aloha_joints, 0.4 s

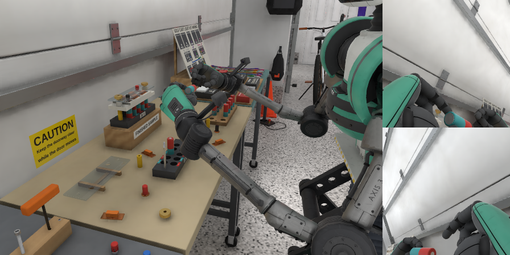R joints 13 19 4 110 110 -52 -10, 487 -110 1084, 1 100 -9, 82 5 57, 18, tips 15 24 124, 15 69 126, 6 46 66, -10 42 58, -22 40 53. L joints 19 24 -17 110 111 -33 -12, 496 14 1081, 0 -100 -9, -82 5 -57, 7, tips 15 -31 125, 16 -61 126, 7 -44 63, -10 -41 57, -22 -41 52. Torso joints 257. Base. Camera 278 766 1298, 24 -89 -38, -96 -27 0
[0.340, 0.422, -0.293, 1.923, 1.940, -0.575, -0.212, 0.07, 0.015, -0.031, 0.125, 0.016, -0.061, 0.126, 0.007, -0.044, 0.063, -0.010, -0.041, 0.057, -0.022, -0.041, 0.052, 0.230, 0.340, 0.063, 1.923, 1.927, -0.909, -0.169, 0.19, 0.015, 0.024, 0.124, 0.015, 0.069, 0.126, 0.006, 0.046, 0.066, -0.010, 0.042, 0.058, -0.022, 0.040, 0.053, 0.257, 0.000, 0.000, 0.000]

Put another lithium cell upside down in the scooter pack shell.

[0.580, 0.672, -0.514, 1.957, 1.621, -0.523, 0.174, 0.00, 0.016, -0.046, 0.120, 0.018, -0.046, 0.121, 0.007, -0.045, 0.062, -0.011, -0.042, 0.056, -0.021, -0.042, 0.051, 0.217, 0.579, 0.165, 1.932, 1.873, -1.049, -0.125, 0.18, 0.015, 0.025, 0.124, 0.015, 0.070, 0.126, 0.006, 0.043, 0.073, -0.010, 0.040, 0.066, -0.020, 0.039, 0.058, 0.258, 0.000, 0.000, 0.000]
